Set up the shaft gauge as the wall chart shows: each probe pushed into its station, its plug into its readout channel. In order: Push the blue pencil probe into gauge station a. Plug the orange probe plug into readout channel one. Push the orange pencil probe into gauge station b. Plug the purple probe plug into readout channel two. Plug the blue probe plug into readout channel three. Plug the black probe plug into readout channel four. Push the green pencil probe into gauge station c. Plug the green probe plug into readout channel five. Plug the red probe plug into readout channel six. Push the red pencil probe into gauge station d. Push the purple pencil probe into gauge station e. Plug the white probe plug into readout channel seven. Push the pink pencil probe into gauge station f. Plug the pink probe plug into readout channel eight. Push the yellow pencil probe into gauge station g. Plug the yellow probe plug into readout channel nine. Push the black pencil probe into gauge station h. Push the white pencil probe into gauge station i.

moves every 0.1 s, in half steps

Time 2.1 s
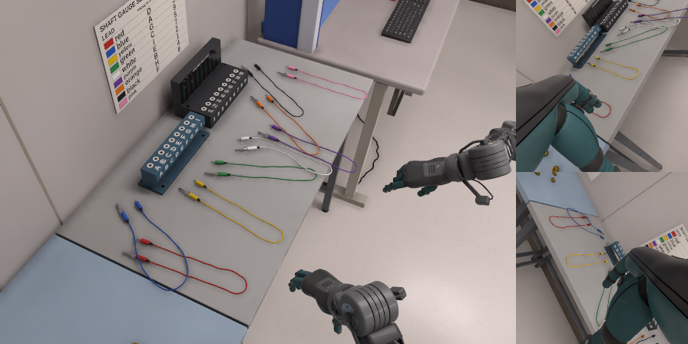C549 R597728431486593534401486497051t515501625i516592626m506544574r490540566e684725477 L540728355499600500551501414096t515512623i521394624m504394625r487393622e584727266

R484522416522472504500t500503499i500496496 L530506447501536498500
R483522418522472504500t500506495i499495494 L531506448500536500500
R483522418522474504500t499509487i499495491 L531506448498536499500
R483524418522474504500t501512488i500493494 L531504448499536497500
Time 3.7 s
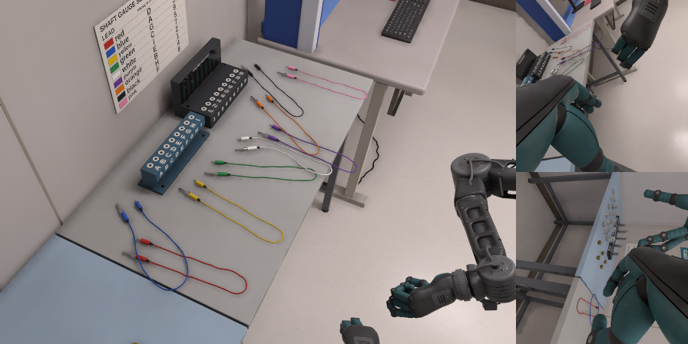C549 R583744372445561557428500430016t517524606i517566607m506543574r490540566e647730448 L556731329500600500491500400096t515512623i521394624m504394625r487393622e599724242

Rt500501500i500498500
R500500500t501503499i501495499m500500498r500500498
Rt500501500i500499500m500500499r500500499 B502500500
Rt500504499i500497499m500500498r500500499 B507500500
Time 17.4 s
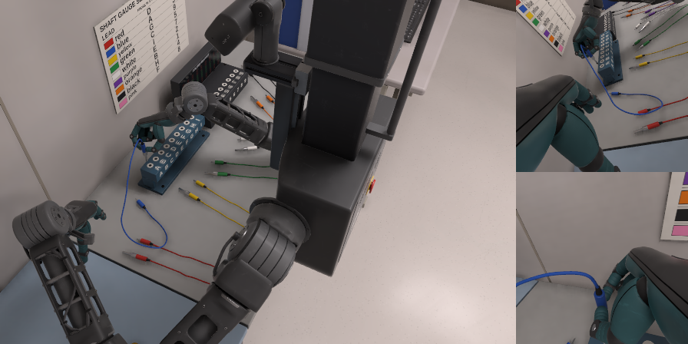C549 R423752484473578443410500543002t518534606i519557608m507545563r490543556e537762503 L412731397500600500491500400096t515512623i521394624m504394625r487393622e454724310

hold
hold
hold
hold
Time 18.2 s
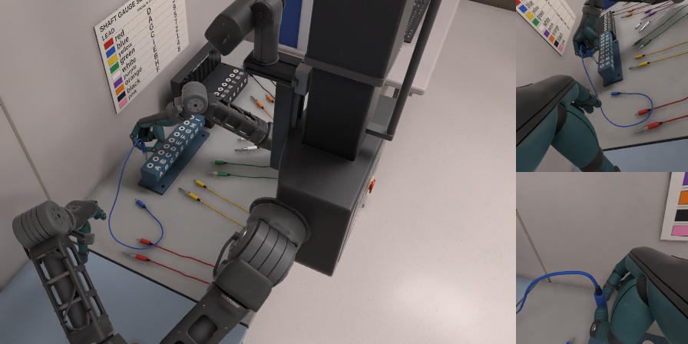C549 R424752484473578443410500543002t518534606i519557608m507545563r490543556e537762503 L412731397500600500491500400096t515512623i521394624m504394625r487393622e454724310

hold
hold
hold
hold
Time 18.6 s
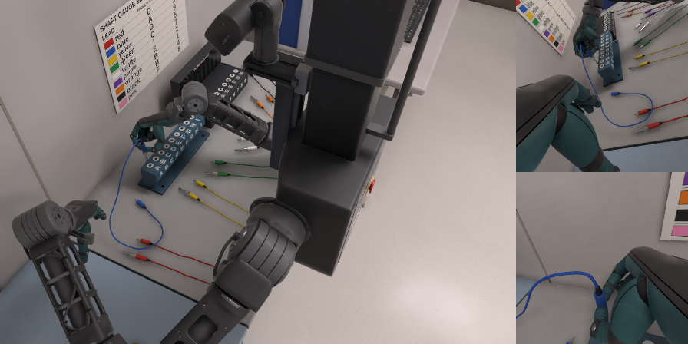C549 R424752484473578443410500543002t518534606i519557608m507545563r490543556e537762503 L412731397500600500491500400096t515512623i521394624m504394625r487393622e454724310

hold
hold
hold
hold
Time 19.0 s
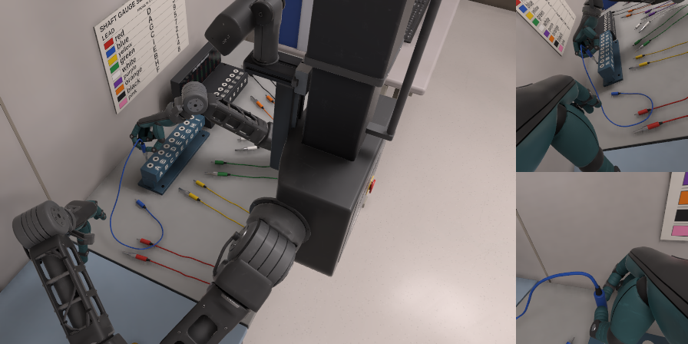C549 R424752484473578443410500543002t518534606i519557608m507545563r490543556e537762503 L412731397500600500491500400096t515512623i521394624m504394625r487393622e454724310

hold
hold
R502500501
R504504500
R507506499497500501500
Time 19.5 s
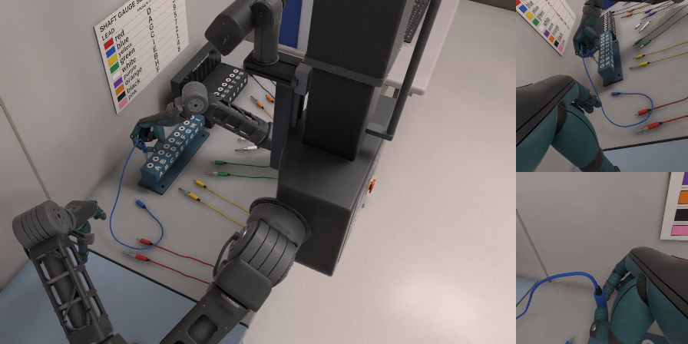C549 R424752484473578443410500543002t518534606i519557608m507545563r490543556e537763503 L412731397500600500491500400096t515512623i521394624m504394625r487393622e454724310

R507506499
R509506499498500499500
R509506499496500499500
R507506499
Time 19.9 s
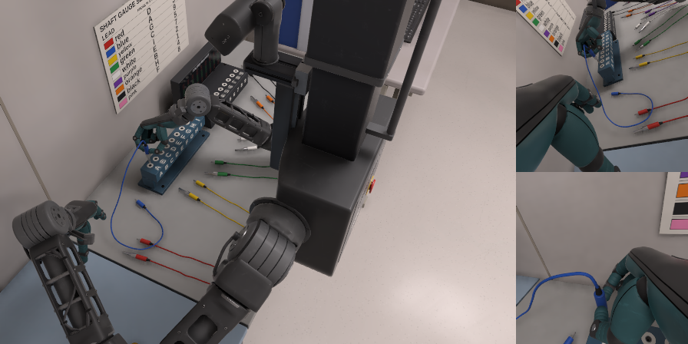C549 R426754483473576441410501543002t518534606i519557608m507545563r490543556e540763503 L412731397500600500491500400096t515512623i521394624m504394625r487393622e454724310

R504506500
R500506500
R500506500
R500506500
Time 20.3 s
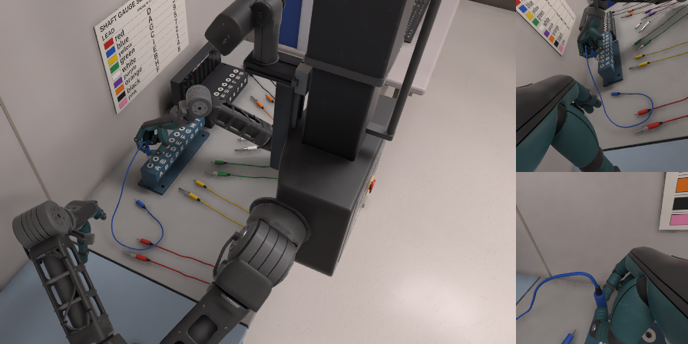C549 R426755483473576441410501543002t518534606i519557608m507545563r490543556e541764502 L412731397500600500491500400096t515512623i521394624m504394625r487393622e454724310

R500506500
R500506500
R500506500
R500506500
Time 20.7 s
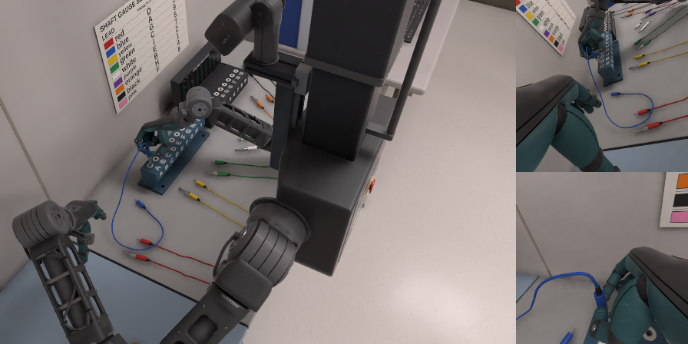C549 R426756483473576441410501543002t518534606i519557608m507545563r490543556e541764502 L412731397500600500491500400096t515512623i521394624m504394625r487393622e454724310

R500508500
R500512500t501507497i501492495
R501512498
R501510498
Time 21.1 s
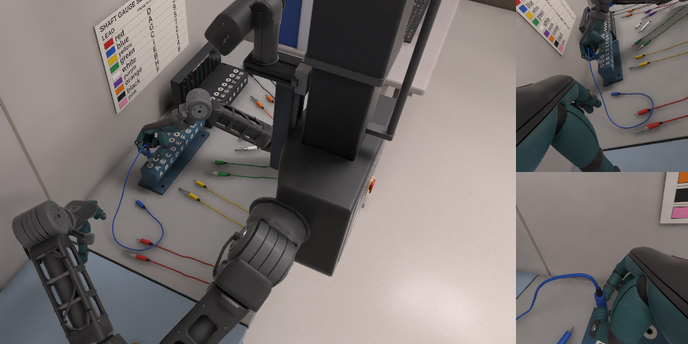C549 R426758483473576441410501543002t518534606i519557608m507545563r490543556e542764502 L412731397500600500491500400096t515512623i521394624m504394625r487393622e454724310

R500510500t501509496i502491495
R502512501t501510495i502490494
R503512499t501512494i502488493
R501498498t501514493i501486492
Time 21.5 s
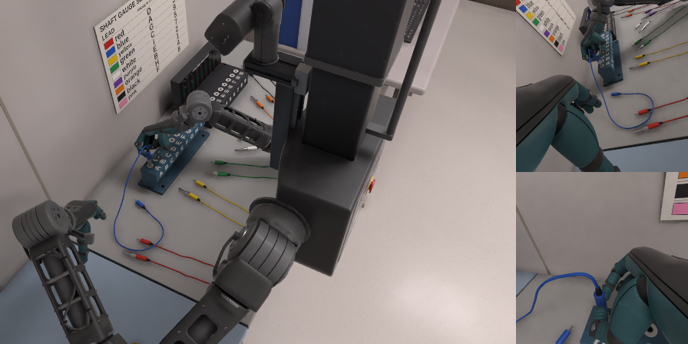C549 R426760483473576441410501543002t518534606i519557608m507545563r490543556e543765502 L412731397500600500491500400096t515512623i521394624m504394625r487393622e454724310

hold
Ri503486491
hold
hold
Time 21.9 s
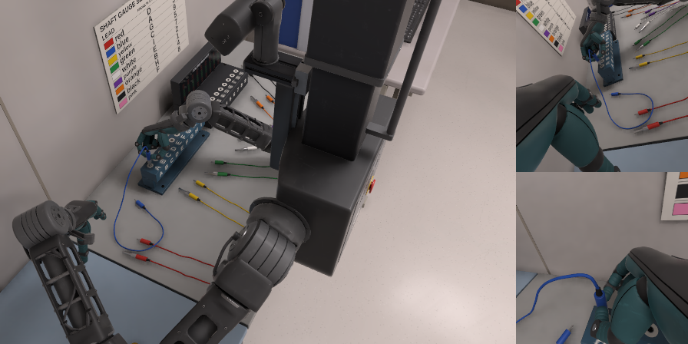C549 R426760483473576441410501543002t517534607i518558608m507545563r490543556e542765502 L412731397500600500491500400096t515512623i521394624m504394625r487393622e454724310

R502498501
Rt503515491i504484489
hold
R502500501
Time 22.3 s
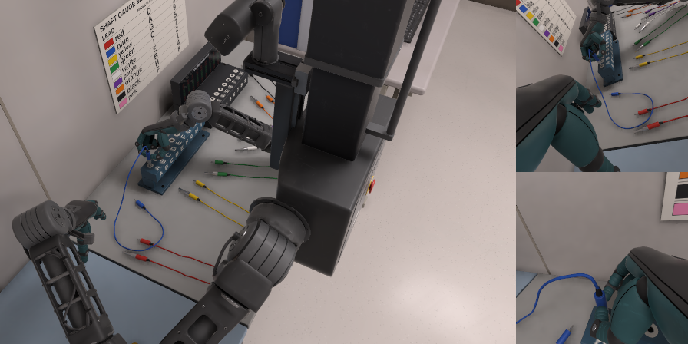C549 R426760483473576441410501543002t517534607i518557608m507545563r490543556e542765502 L412731397500600500491500400096t515512623i521394624m504394625r487393622e454724310

R502504501i503484490
R502508501
R503512499
R501514498
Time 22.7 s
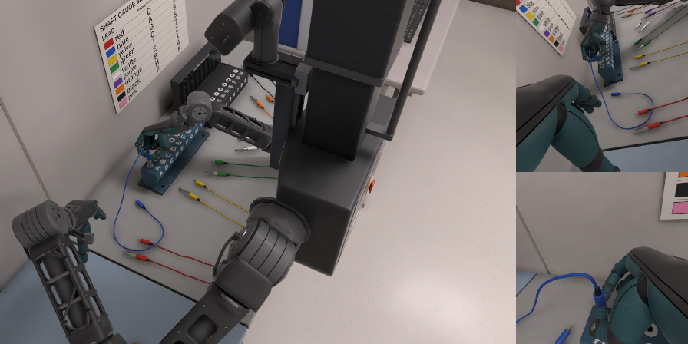C549 R426760483473576441410501543002t518534607i520557608m507545563r490543556e543765501 L412731397500600500491500400096t515512623i521394624m504394625r487393622e454724310

R501516498
R503516499
R505518498
R503522497
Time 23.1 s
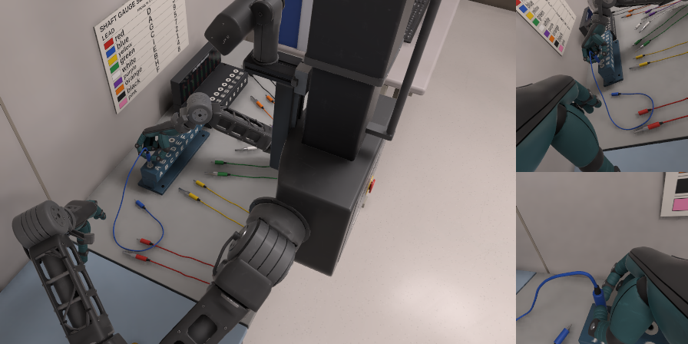C549 R426762484472576441410501543002t519534606i520557608m507545563r490543556e544765501 L412731397500600500491500400096t515512623i521394624m504394625r487393622e454724310

R503524497
R505524498
R505522498
R506520496
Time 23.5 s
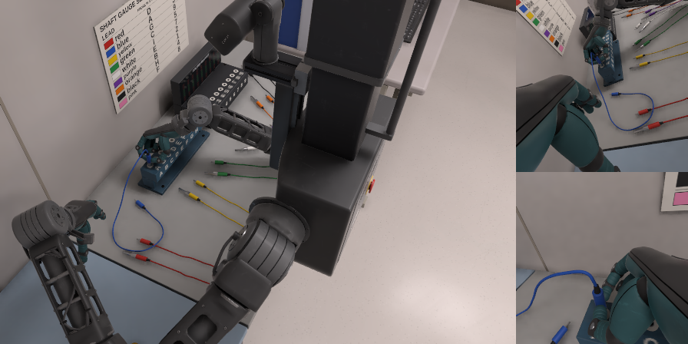C549 R426764484472576441410501543002t520534606i520557608m507545563r490543556e545765501 L411731397500600500491500400096t515512623i521394624m504394625r487393622e454724310

hold
R506514496
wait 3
R506512496t500512494i501488493
Rt500504498i500496498
Rt500499500i500501500
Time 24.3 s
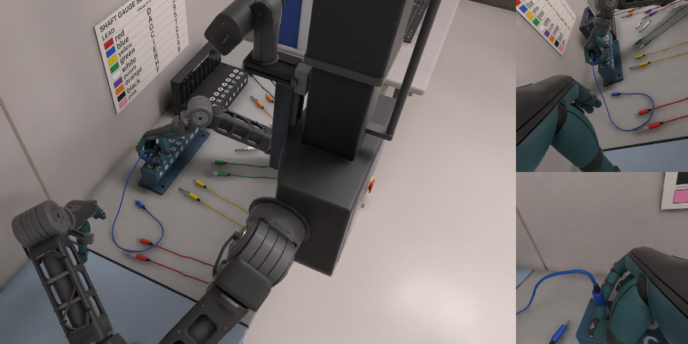C549 R426765484472576441410501543002t520535606i520558608m507545563r490543556e545766501 L411731397500600500491500400096t515512623i521394624m504394625r487393622e454724310

Rt500496500i500503500
Rt500494501i500504500
Rt499494500i499508499m500499505r500498504
Rt498497500i498507499m500498507r500499505
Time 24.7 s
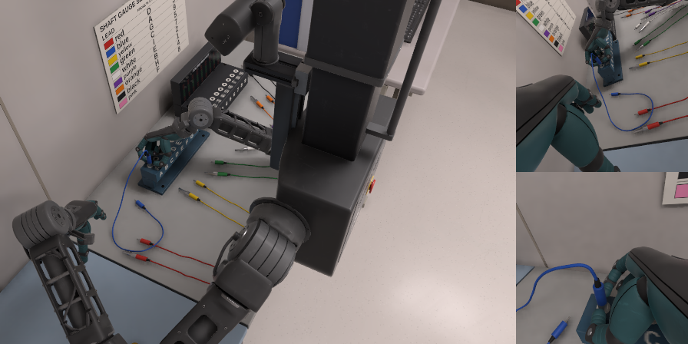C549 R427766483473576441410501543011t519529606i520565608m507544566r490542558e546766501 L412731397500600500491500400096t515512623i521394624m504394625r487393622e454724310

Ri497504500m500498507r500499506
R501496503i498500500m500500506r500499506
R507486516m500500504
R514470529i500499500m500500503r500499503
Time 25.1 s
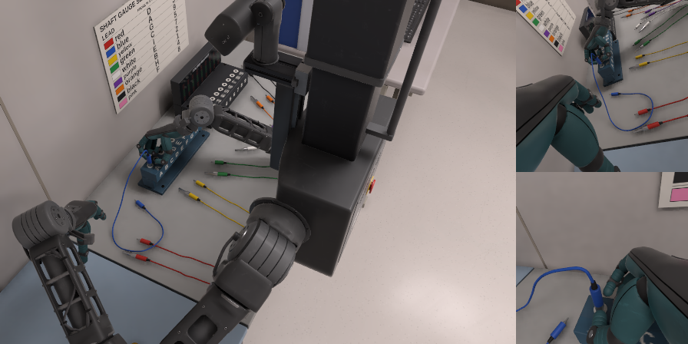C549 R427765484473576441410501543012t518528606i517567608m507543573r490541564e546765501 L412731397500600500491500400096t515512623i521394624m504394625r487393622e454724310

R525452534504498500500i500499500
R538438530509496499500
R552426514519490501500
R566424503527486502500
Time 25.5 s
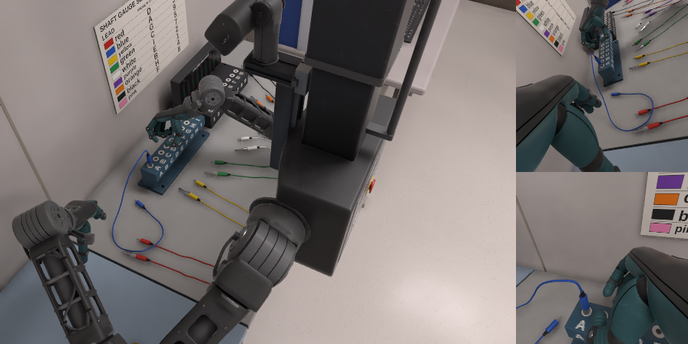C549 R436752490475580446408498540011t518528606i517566608m507543574r490540566e547763509 L412731397500600500491500400096t515512623i521394624m504394625r487393622e454724310

R572442520531484504500
R573466549532482502500
R571490569532482502500
R568504579533484503500
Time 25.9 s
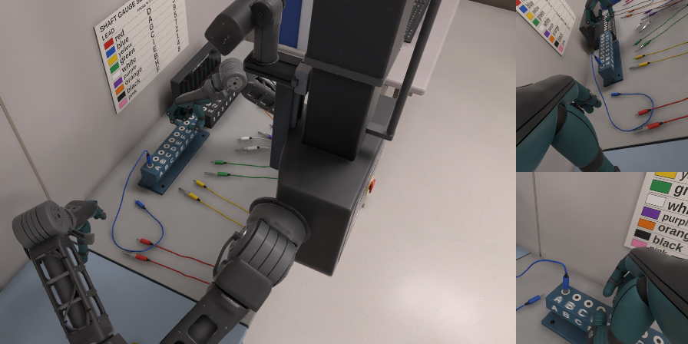C549 R451743500478591464404487526011t518528606i517566608m507543574r490540566e558757520 L412731397500600500491500400096t515512623i521394624m504394625r487393622e454724310

R564512582533484503500
R562512583532482502500e583472524
R562512583532482502500
R563512581531484504500
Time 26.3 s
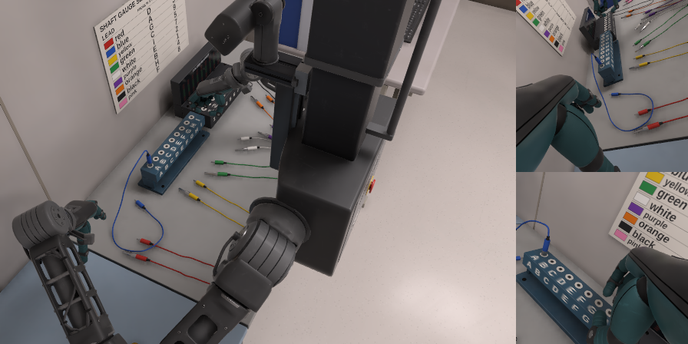C549 R467746521479597488402480507011t518528606i517566608m507543574r490540566e576751526 L412731397500600500491500400096t515512623i521394624m504394625r487393622e454724310

R563512581531484504500
R564512582533484503500e572480488
R562512583533484503500e563488478
R562514583532484502500e556490473
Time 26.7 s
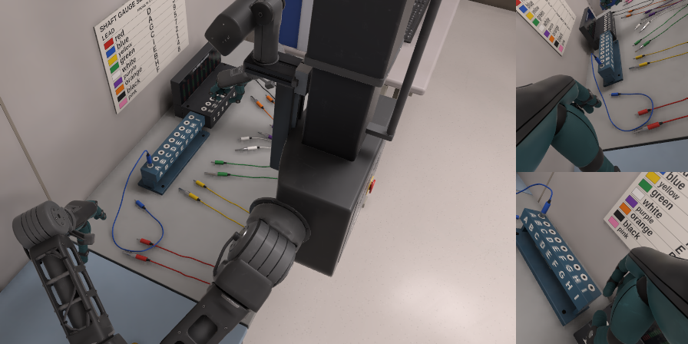C549 R481748540476597509403477490011t518528606i517566608m507543574r490540566e593746523 L412731397500600500491500400096t515512623i521394624m504394625r487393622e454724310

R564514582533484503500
R564514582533484503500
R564514582533484503500
R562512583533484503500
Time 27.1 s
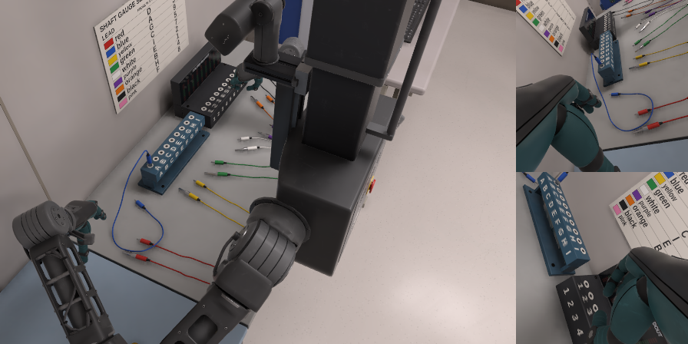C549 R494751557472592527406479475011t518528606i517566608m507543574r490540566e603745516 L412731397500600500491500400096t515512623i521394624m504394625r487393622e454724310

R562514583532484502500
R564516583532484502500
R564518582533482503500
R561524578533482503500
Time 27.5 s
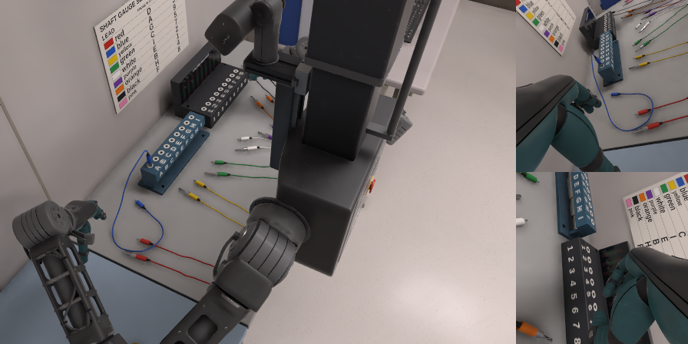C549 R509754578465581547411486457011t518528606i517566608m507543574r490540566e608745511 L412731397500600500491500400096t515512623i521394624m504394625r487393622e454724310

R552548568533484503500
R539572552533484503500
R523584529531486504500
R511580511526488504500
